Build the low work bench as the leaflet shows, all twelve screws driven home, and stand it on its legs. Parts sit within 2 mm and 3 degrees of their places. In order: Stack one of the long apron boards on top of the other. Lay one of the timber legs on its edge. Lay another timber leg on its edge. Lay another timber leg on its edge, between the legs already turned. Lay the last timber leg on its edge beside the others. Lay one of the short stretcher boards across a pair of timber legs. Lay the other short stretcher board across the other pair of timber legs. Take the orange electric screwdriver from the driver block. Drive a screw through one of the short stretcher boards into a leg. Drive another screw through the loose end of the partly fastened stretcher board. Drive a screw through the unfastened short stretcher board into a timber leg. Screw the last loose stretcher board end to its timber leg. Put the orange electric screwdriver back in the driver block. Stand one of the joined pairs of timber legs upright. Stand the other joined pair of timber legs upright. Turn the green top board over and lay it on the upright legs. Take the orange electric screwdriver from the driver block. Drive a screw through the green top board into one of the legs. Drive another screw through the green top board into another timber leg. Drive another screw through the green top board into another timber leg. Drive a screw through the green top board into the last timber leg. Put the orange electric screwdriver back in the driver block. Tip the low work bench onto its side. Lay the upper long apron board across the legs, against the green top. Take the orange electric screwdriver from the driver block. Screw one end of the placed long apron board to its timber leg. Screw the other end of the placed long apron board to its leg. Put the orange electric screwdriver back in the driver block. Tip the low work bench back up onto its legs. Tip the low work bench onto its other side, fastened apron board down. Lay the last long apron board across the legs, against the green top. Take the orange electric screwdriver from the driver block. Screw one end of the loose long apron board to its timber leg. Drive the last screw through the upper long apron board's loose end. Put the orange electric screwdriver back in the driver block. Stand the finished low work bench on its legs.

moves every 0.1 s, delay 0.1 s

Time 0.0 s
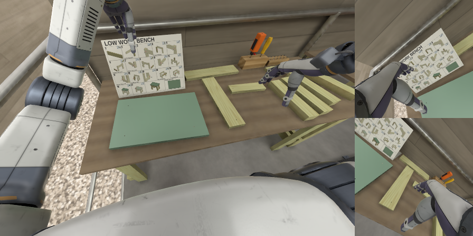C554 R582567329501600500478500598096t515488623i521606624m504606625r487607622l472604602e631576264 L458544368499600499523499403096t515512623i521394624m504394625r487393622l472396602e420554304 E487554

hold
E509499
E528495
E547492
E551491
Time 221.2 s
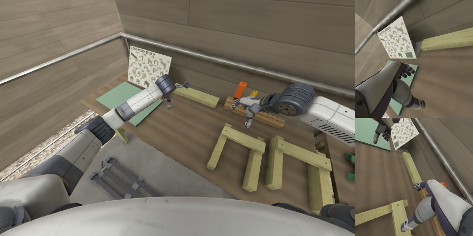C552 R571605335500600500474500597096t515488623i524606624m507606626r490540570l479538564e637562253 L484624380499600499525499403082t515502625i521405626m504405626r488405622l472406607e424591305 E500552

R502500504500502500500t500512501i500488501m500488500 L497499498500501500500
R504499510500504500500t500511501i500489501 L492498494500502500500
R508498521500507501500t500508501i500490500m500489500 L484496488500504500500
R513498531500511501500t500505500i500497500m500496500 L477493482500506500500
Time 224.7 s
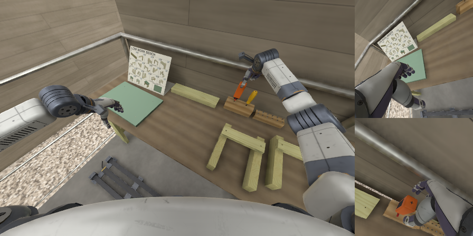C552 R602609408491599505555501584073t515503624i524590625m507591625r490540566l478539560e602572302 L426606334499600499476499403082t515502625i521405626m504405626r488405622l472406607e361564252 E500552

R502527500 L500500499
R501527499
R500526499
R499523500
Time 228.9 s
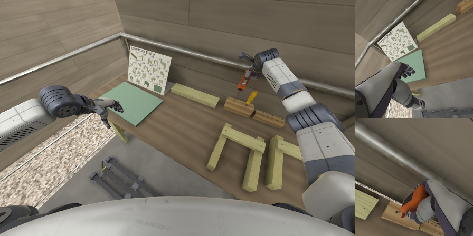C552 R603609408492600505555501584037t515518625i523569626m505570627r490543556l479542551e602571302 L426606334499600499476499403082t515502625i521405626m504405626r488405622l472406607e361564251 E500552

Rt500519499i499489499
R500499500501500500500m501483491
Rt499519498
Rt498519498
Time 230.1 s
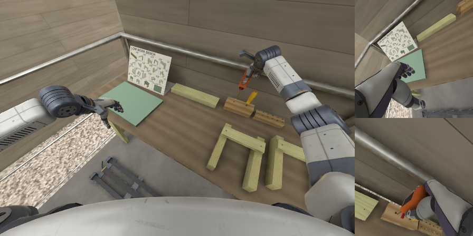C552 R601602406494599509555496583037t514517627i521569628m502568626r490543556l479542551e605571300 L426606334499600499476499403082t515502625i521405626m504405626r488405622l472406607e361564251 E500552

R485455475502500499500
R483455471e517488488
R483458470500500500500e514487491
R484462471e511488493
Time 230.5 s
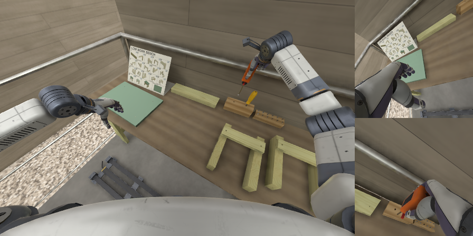C552 R596586396496599512555493583037t514517627i521569628m502568626r490543556l479542551e611568296 L426606334499600499476499403082t515502625i521405626m504405626r488405622l472406607e361564251 E500552

R486467476e507490496
R490475482
R493484489
R497492495
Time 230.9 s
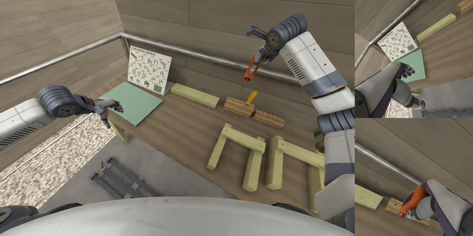C552 R591574387496599512555492583037t514517627i521569628m502568626r490543556l479542551e615564293 L426606334499600499476499403082t515502625i521405626m504405626r488405622l472406607e361564252 E500552

R499497498
hold
hold
B498496500
B492487500
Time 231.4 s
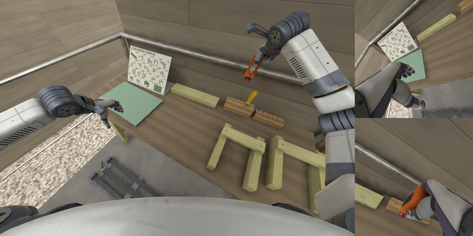C552 R590573386496599511555493583037t514517627i521569628m502568626r490543556l479542551e615563293 L426606334499600499476499403082t515502625i521405626m504405626r488405622l472406607e361564251 E500552

B484474500
B478462500
B473454500
B470451500
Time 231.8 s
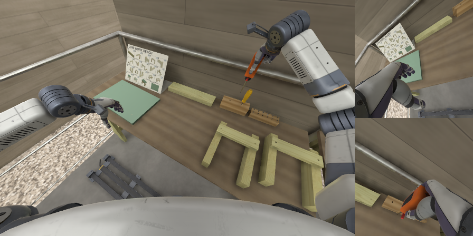C552 R590573386496599511555493583037t514517627i521569628m502568626r490543556l479542551e616563293 L426606334499600499476499403082t515502625i521405626m504405626r488405622l472406607e362564251 E500552

B471452500
B475457500
L498501501500500499500 B480467500
B488480500
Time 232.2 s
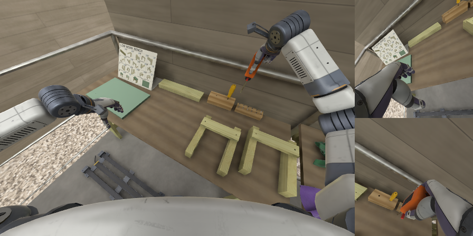C552 R590573387495599511555493583037t514517627i521569628m502568626r490543556l479542551e615563294 L426605334498600499476499403082t515502625i521405626m504405626r488405622l472406607e360564252 E500552

B496492500
hold
hold
hold
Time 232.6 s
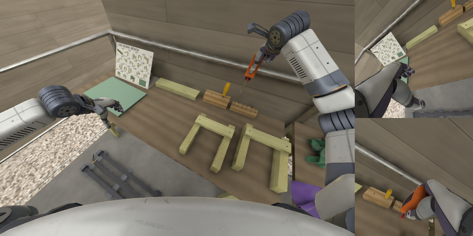C552 R590573386495599511555493583037t514517627i521569628m502568626r490543556l479542551e615563293 L426605334499600499476499403082t515502625i521405626m504405626r488405622l472406607e360564251 E500552

L501499499
hold
hold
hold
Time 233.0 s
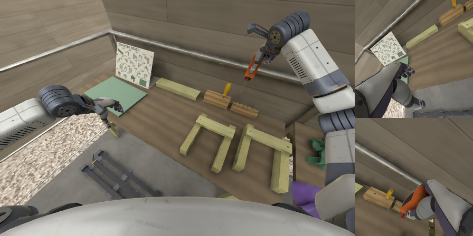C552 R590573386496599511555493583037t514517627i521569628m502568626r490543556l479542551e615563294 L426605334499600499476499403082t515502625i521405626m504405626r488405622l472406607e360564252 E500552

hold
hold
hold
R503503503500499500500
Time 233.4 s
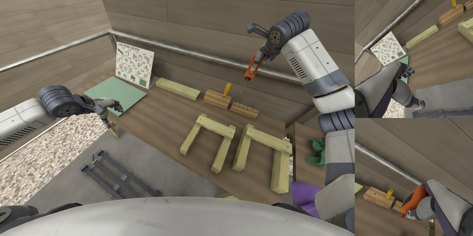C552 R590573386496599511555493583037t514517627i521569628m502568626r490543556l479542551e615563293 L426606334499600499476499403082t515502625i521405626m504405626r488405622l472406607e361564251 E500552

R505509508500498500500
R509519515500497500500
R512527521500496500500
R516533524500494500500
